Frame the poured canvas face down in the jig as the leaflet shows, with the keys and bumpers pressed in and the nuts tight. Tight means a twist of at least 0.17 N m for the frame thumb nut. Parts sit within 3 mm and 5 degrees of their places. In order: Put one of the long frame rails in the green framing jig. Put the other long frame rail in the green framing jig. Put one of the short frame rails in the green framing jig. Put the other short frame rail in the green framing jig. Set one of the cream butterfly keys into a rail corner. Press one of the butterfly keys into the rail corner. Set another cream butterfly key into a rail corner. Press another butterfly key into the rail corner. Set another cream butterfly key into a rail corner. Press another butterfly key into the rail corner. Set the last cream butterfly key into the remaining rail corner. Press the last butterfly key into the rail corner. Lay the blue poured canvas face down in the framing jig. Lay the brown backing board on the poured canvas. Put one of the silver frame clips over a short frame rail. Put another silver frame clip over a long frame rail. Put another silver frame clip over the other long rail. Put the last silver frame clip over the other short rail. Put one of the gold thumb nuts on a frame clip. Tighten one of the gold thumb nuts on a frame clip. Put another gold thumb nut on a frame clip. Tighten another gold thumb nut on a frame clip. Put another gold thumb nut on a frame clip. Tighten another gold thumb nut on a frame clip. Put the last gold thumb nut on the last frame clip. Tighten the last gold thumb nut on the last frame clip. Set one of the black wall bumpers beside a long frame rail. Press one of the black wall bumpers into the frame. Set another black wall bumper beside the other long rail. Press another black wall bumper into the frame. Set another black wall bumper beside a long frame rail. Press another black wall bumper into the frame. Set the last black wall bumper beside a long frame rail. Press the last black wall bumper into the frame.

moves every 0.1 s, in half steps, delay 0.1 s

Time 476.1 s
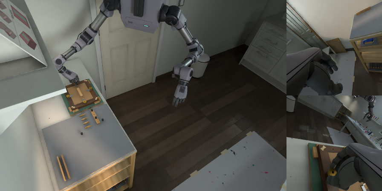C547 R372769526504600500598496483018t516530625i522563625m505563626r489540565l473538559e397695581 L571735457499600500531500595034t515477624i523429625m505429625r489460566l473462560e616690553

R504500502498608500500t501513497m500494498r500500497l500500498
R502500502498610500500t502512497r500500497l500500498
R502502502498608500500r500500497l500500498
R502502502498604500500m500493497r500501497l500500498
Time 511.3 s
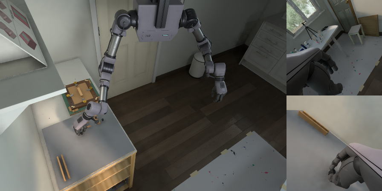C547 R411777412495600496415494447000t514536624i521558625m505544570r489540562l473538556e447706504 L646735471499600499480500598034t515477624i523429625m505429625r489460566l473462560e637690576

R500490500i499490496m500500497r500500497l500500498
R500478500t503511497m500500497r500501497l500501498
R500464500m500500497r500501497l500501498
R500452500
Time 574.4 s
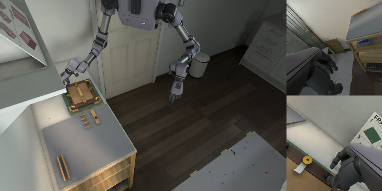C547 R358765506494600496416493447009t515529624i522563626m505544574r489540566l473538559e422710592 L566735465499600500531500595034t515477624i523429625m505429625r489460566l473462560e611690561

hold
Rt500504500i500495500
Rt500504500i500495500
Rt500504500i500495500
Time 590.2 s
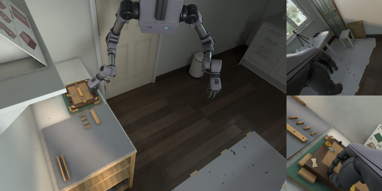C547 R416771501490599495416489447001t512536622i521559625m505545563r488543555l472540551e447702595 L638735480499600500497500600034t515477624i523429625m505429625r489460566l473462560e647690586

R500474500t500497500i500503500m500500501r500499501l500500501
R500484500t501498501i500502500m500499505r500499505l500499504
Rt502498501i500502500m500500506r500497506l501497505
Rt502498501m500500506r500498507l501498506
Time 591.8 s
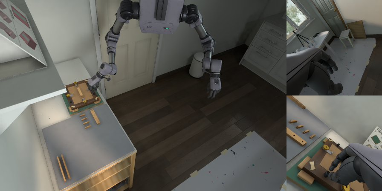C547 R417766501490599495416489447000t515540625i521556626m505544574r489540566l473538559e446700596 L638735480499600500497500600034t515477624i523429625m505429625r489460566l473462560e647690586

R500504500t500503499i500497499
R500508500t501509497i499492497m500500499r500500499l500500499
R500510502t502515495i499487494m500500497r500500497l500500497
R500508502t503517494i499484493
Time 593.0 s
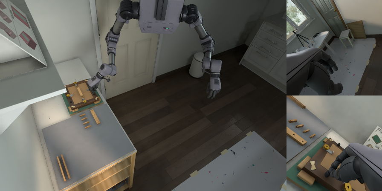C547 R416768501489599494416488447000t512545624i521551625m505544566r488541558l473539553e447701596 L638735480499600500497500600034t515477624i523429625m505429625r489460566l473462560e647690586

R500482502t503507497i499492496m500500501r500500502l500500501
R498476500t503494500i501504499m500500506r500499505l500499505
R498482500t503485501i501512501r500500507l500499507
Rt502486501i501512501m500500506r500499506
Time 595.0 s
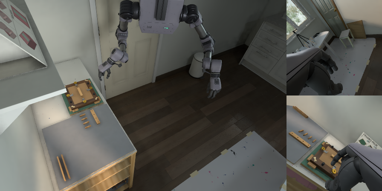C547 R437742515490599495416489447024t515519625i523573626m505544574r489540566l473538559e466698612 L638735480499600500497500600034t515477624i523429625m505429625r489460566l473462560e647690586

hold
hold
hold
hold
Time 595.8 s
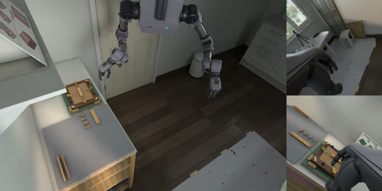C547 R438742515490599495416489447024t515519625i523573626m505544574r489540566l473538559e466698612 L638735480499600500497500600034t515477624i523429625m505429625r489460566l473462560e647690586

done
